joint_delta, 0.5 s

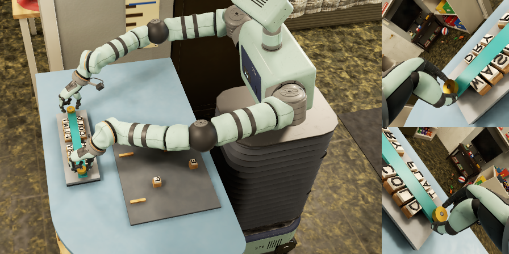R joints 84 35 -60 50 80 -62 39, 743 -153 56, 1 0 -100, 98 22 1, 22, tips 13 15 104, 13 63 105, 6 36 63. L joints 97 35 -91 51 91 -53 57, 741 137 57, 0 0 -100, -100 6 0, 16, tips 12 -19 104, 13 -59 105, 5 -37 59. Torso joints 182. Base. Camera 764 1157 1308, -25 -65 -72, -96 28 8

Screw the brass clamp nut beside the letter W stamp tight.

R500500500500500500500501t500500500i500500500m500500499 L500500500500500500500484t495486498i505513497m500500500 B500500500
